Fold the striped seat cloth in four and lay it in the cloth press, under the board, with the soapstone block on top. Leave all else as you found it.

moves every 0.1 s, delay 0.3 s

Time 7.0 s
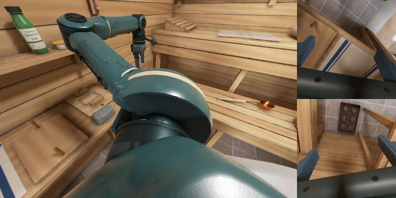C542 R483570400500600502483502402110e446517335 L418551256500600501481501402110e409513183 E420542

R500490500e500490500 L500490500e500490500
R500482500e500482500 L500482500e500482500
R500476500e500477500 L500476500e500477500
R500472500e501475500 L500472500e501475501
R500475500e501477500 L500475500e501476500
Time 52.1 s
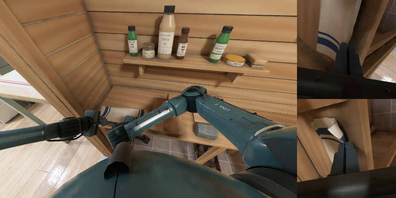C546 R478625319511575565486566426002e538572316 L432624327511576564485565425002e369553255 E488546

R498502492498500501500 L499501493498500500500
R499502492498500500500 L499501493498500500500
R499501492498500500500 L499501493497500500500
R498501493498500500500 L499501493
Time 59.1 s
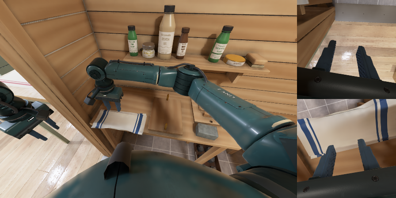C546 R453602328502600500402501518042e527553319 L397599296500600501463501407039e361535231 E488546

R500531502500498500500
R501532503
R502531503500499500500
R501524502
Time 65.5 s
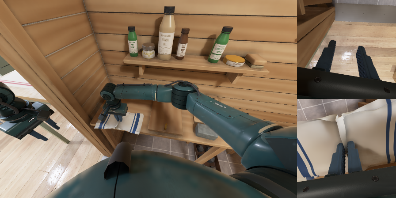C546 R454630330501600500401501515007e527566316 L397600296500600501463501407039e361536231 E488546

R501504500500500500505
R501504500500500500495
hold
hold
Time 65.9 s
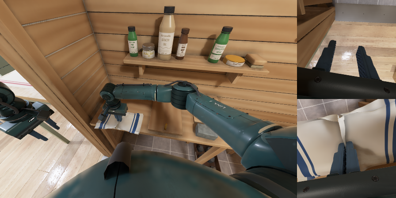C546 R453630330501600501401501515003e527566316 L397600296500600501463501407039e361536231 E488546

hold
hold
hold
R501505500
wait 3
R500498500
R501495500
R500492499
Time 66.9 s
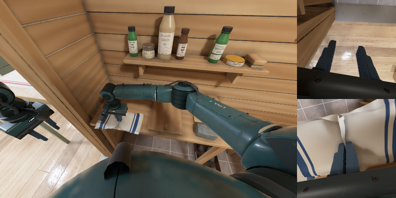C546 R453630330501600501401501515003e527566316 L397600296500600501463501407039e361536231 E488546

R500490499499500500500
R499486500
R499484501
R499483500
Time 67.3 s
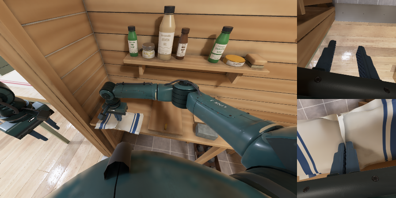C546 R454627330501600500401501515003e527565316 L397600296500600501463501407039e361536231 E488546

R500484501
R501484502
R500484502
R500484501
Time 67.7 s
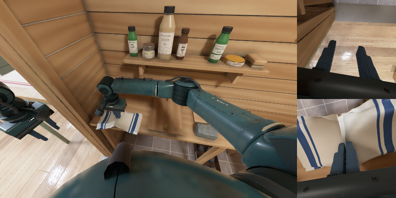C546 R453620330502600500401502515003e527562317 L397600296500600501463501407039e361536231 E488546

R500484501
R500483501
R501484501
R501484502
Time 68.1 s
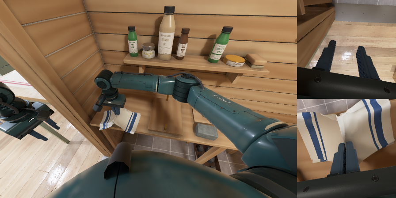C546 R453613331501600500401501515003e528559318 L397600296500600501463501407039e361536231 E488546

R502483503e501488503
R502483504
R503484505
R503485505
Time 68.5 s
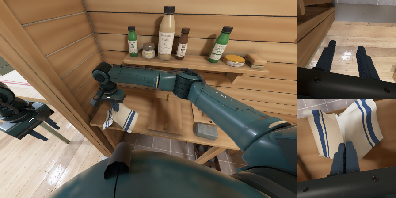C546 R454605332502600500401502515003e528555319 L397600296500600501463501407039e361536231 E488546

R502484506
R502484506
R502485505
R505489508
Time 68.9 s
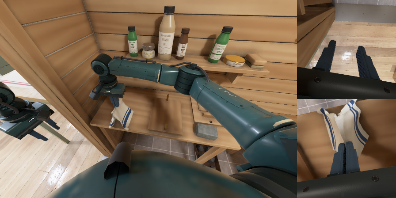C546 R455598334501600500401501515003e529551320 L397600296500600501463501407039e361536231 E488546

R508494512
R509498514
R509499514500501500500
R508498513
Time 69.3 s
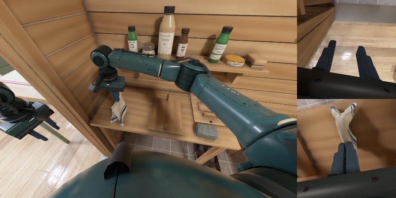C546 R457594337502600500401502515003e530549320 L397600296500600501463501407039e361536231 E488546

R508497513
R509496514
R509497514501501500500
R505498508
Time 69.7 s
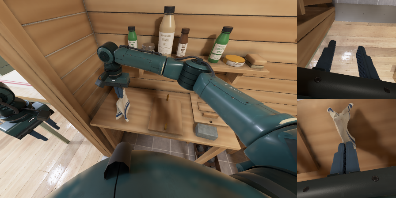C546 R461593343501600499401502516003e532548321 L397600296500600501463501407039e361536231 E488546

R502499503
hold
R500500500
hold
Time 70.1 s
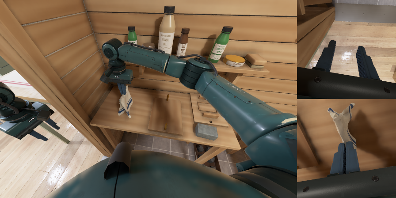C546 R463592346501600500401501516003e533547321 L397600296500600501463501407039e361536231 E488546

hold
hold
hold
hold
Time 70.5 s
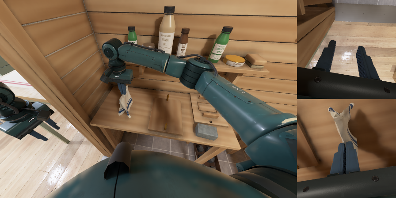C546 R463592346501600500401501516003e533547321 L397600296500600501463501407039e361536231 E488546

hold
hold
R504504502
R509507503500500501500
R511508504500500502500
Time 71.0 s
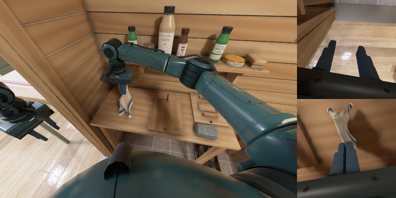C546 R463592346501600500401501516003e533547321 L397600296500600501463501407039e361536231 E488546

R511507504
R511508504500500501500
R511508505500501502500e514502502
R510509504
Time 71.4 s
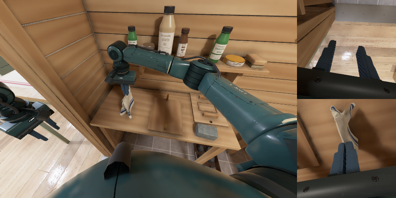C546 R467595348500600500401500516003e538550322 L397600296500600501463501407039e361536231 E488546

R510508504500500502500
R512507501500500502500
R513505498500500502500
R514504497500500502500
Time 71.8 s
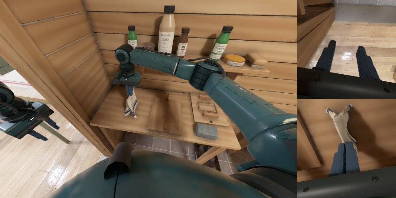C546 R471599350497600501401497517003e544551323 L397599296500600501463501407039e361536231 E488546

R513504497500500502500
R513504497500500502500
R513505497500500503500
R513505497
